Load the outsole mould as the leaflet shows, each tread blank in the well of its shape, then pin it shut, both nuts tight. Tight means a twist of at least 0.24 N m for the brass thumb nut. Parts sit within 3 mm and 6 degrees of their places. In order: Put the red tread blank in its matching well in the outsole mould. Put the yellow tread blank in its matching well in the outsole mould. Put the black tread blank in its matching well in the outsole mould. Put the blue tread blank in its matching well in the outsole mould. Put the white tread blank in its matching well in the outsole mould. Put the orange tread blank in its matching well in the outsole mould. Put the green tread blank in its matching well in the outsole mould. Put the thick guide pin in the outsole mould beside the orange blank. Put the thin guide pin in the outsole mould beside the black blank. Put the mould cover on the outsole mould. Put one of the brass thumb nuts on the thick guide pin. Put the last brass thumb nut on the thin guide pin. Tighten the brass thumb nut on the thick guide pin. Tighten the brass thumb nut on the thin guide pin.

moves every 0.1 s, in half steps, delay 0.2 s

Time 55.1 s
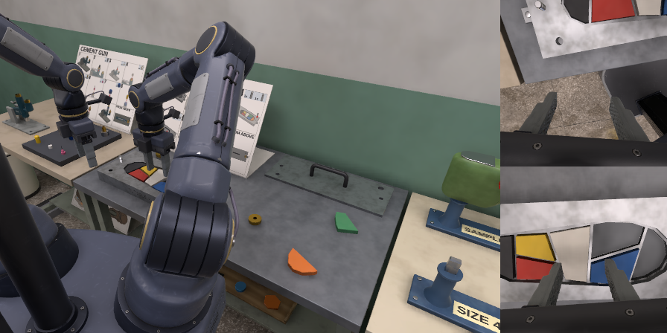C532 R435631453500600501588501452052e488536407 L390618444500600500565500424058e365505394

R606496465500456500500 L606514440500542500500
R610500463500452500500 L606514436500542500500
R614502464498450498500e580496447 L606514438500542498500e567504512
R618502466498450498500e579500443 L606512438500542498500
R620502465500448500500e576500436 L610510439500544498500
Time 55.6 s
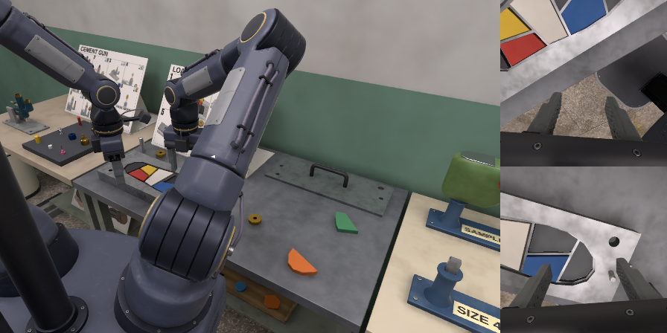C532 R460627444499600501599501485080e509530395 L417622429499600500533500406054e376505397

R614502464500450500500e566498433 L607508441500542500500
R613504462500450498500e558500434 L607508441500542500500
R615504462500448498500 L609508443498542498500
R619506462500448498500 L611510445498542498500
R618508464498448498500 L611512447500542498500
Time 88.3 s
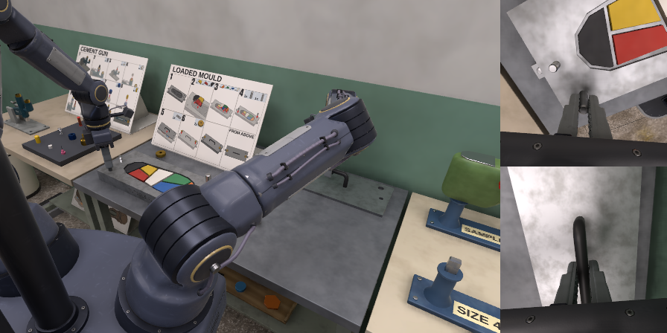C532 R561639462500600500554500584013e541564388 L392634465500600500546500411011e373516417

hold
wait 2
R496480497 L498480500500496498500
R493462495 L498458502500492498500
R480448481500502498500 L495442505502478500500
R468448469502506498500 L491438507502464500500
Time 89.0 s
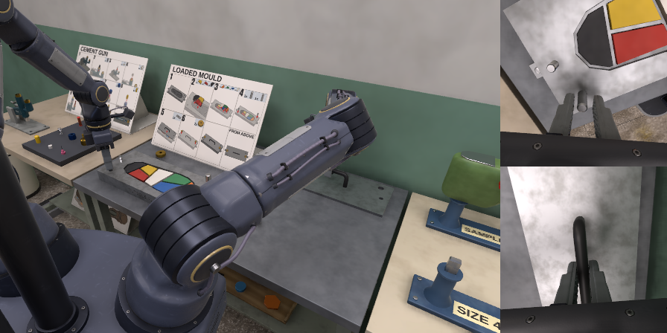C532 R560639462500600500554500584013e541563387 L392634464499600499547500412023e373516416

R460452458500506500500 L491438509500456500500
R458458456500506502500 L489438508500452500500
R458468456500506500500e508462461 L491440509500448500500
R456474451500506500500e506464458 L488440510500444500500
R451474447500506500500 L490440511500442500500
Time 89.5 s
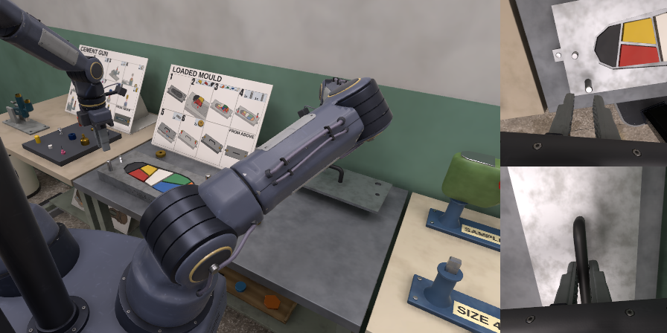C532 R553629455500600500557500582013e543551379 L391618466499600500572500430023e371510408

R445472444500508502500 L490444511500444500500
R436470436500510500500 L491454509500456500500
R431470432500510500500 L493470505500470500500
R423472428500510500500 L494484501500484500500
R423472428498510500500
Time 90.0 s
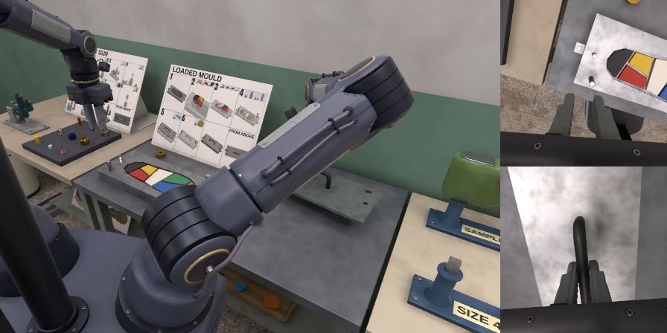C532 R540625441500600500564500577013e542540367 L389604469499600500596500471023e371507403

R421472434498510500500e475454462
R416472439500508500500e472460468
R406472450500506502500e469462479
R399472459
R394472479
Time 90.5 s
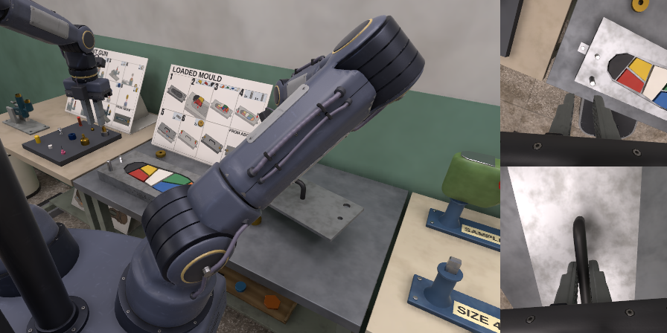C532 R520620424501600500571499571013e536526355 L388602470499600500598501478023e371507402

R392476495
R391480513
R393484525500494500500
R400484538502490500500e484524581
R403486545502490502500e482528584
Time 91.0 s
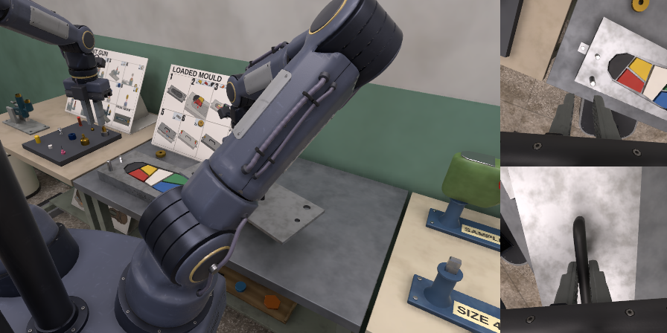C532 R494616419500600500572500569013e528520359 L388602470499600500598501478023e371507402

R404488553502490502500e471530589
R405490555502488502500e457528589
R411490556502488500500
R411490556502490500500
R418490551502490500500
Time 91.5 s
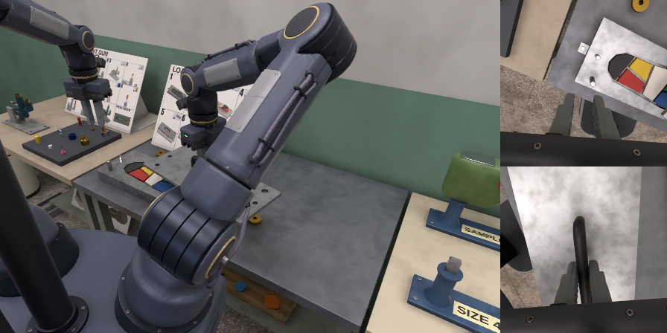C532 R469615431501600499566500575013e522527381 L388602470499600500598501478023e371507402

R425488546502490502500
R438490538500492502500
R449492531500494502500e464526539
R458494526502494500500
R460492527502494500500
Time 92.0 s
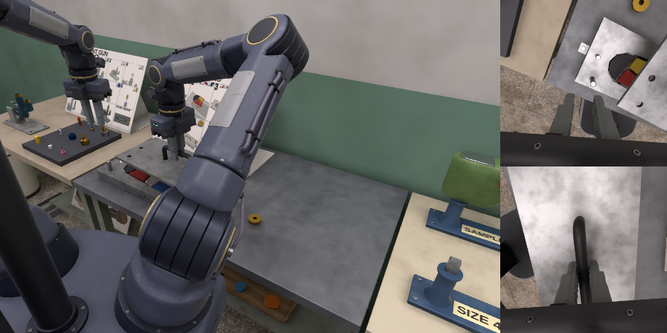C532 R449614444501600499559500581013e508533398 L388602470499600500598500478023e371507402

R458492526
R458494524500496502500
R456498526502494502500
R460502525
R467510518502498500500
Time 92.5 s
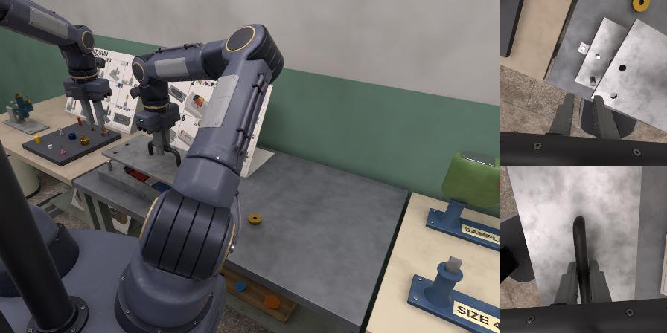C532 R438615452500600499556500583013e498538405 L388602470499600500598500478023e371507402

R479516509500498500500
R492510503
hold
hold
hold
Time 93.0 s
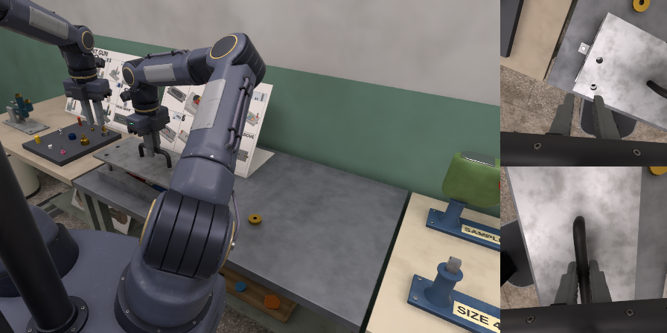C532 R431619456500600499553500585013e491542410 L388602470500600500598500478023e371507402

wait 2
R503492496 L505498497
R505492495
hold
L501498496
hold
R500492498
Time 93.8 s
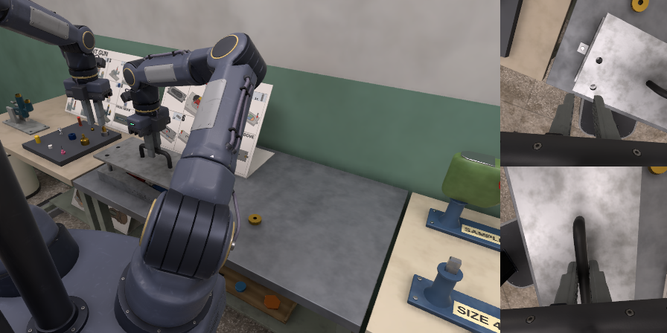C532 R431619456500600500553500585013e492542410 L388602470500600500598500478023e371507402

R501498496
R501506496
R501512494
R501510496502502500500
R501504496
R501496496500500500500
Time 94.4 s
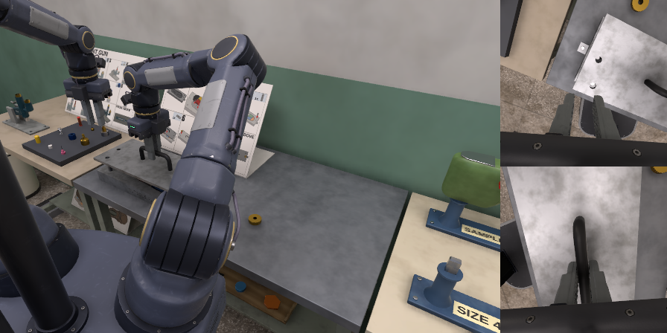C532 R431622456500600500553500585013e492543410 L388602470500600500598500478023e371507402

hold
hold
hold
R500506498e503514508
R500522498e502520512
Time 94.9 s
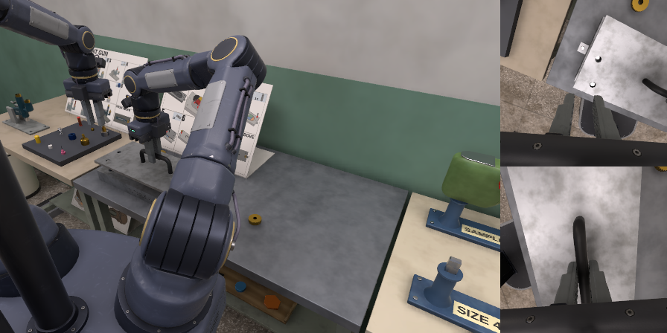C532 R431623455500600500553500585013e492543410 L388602470500600500598500478023e371507402

R500532498e500522512
R500532498500500500531e497516508
R502520498
hold
hold
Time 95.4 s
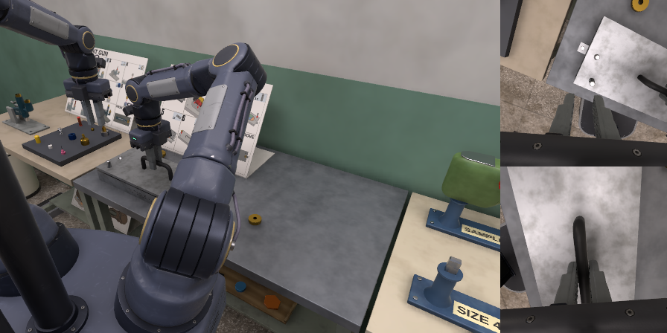C532 R431630456500600500553500585013e492547413 L388602470500600500598500478023e371507402

hold
hold
hold
hold
hold
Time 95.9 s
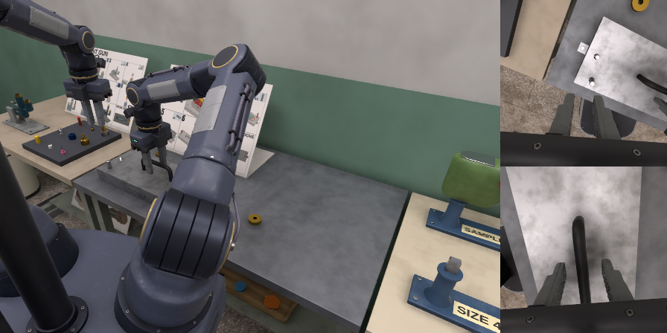C532 R431631456500600500553500585044e492547413 L388602470500600500598500478023e371507402

hold
R505476497 L515510510500490500525
R513450494 L529526524500480500500
R535434485500492500500 L549542541500466500500
R558438474500484500504 L559552553502458500500
R576458462500476500500 L568562560502450500500
R581484455500472500500e577480456 L568566562502448500500
